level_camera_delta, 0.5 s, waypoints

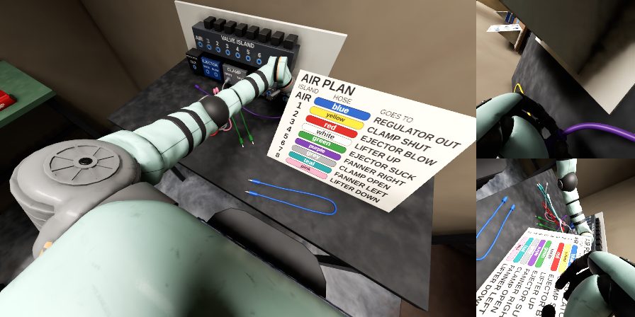R 397 249 77, 24 94 25, -72 0 70, 13, tips 14 22 90, 14 58 91, 5 36 62. L 215 499 521, 10 95 29, -90 -4 44, 3, tips 16 -28 90, 16 -48 91, 6 -38 52. Base. Head 30 56. Camera 540, -4 87 49, 100 5 0

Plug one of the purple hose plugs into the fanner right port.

R500500500500500500499t500500500i500500500m500500500 L500500500500500500498t502487494i503512493m500500500
